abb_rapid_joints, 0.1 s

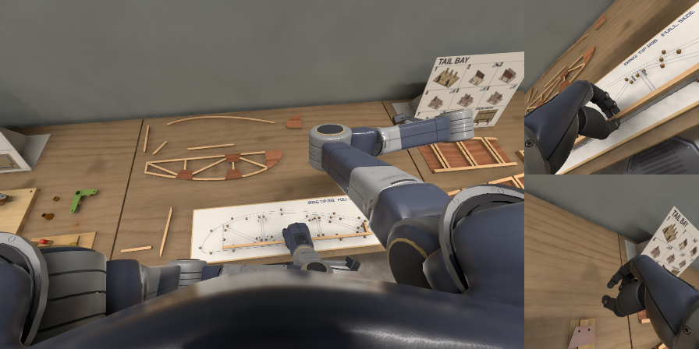R joints -1 60 86 86 -27 -73 -63, 467 -523 152, 0 0 -100, 91 -42 0, 6, tips 15 32 124, 16 62 126, 6 44 75, -10 40 66, -21 39 60. L joints -76 11 -20 88 -34 -100 90, 180 -134 51, 1 0 -100, -100 0 -1, 4, tips 15 -37 124, 23 -56 125, 6 -56 125, -10 -43 56, -22 -42 50. Torso joints 735. Base. Head -6 63. Camera 96 -8 716, 45 -4 -89, -10 -100 0
T_ROB_R: MoveAbsJ [-0.7,59.9,85.9,85.6,-27.1,-72.7,-63.1], vmax, fine, tool0;
T_ROB_R: g_MoveTo 6.1;
T_ROB_R: Set_thumb [15.0,31.9,124.0];
T_ROB_R: Set_index [15.7,62.4,125.8];
T_ROB_R: Set_middle [5.9,43.7,74.6];
T_ROB_R: Set_ring [-9.6,40.2,65.8];
T_ROB_R: Set_little [-21.2,39.1,59.6];
T_ROB_L: MoveAbsJ [-76.2,10.8,-19.7,87.7,-34.3,-99.8,90.0], vmax, fine, tool0;
T_ROB_L: g_MoveTo 4.0;
T_ROB_L: Set_thumb [14.7,-37.0,123.9];
T_ROB_L: Set_index [23.3,-55.9,125.0];
T_ROB_L: Set_middle [6.4,-56.1,125.1];
T_ROB_L: Set_ring [-9.9,-43.4,55.7];
T_ROB_L: Set_little [-21.8,-41.8,50.5];
Set_torso [734.9];
Set_base [0.0,0.0,0.0];
Set_head [-5.7,63.0];

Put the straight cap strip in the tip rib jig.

T_ROB_R: g_MoveTo 6.2;
T_ROB_R: Set_thumb [15.0,31.7,124.0];
T_ROB_R: Set_index [15.3,61.7,125.8];
T_ROB_R: Set_middle [5.8,43.7,74.8];
T_ROB_R: Set_ring [-9.7,40.4,65.4];
T_ROB_R: Set_little [-21.2,39.1,59.5];
T_ROB_L: MoveAbsJ [-76.4,11.5,-19.7,86.1,-33.9,-99.9,90.7], vmax, fine, tool0;
T_ROB_L: g_MoveTo 0.0;
T_ROB_L: Set_thumb [16.0,-44.8,122.1];
T_ROB_L: Set_index [23.2,-52.5,124.3];
T_ROB_L: Set_middle [5.9,-52.7,123.7];
T_ROB_L: Set_ring [-10.1,-42.7,55.9];
T_ROB_L: Set_little [-21.5,-41.7,50.5];
Set_base [-0.1,-0.1,0.0];
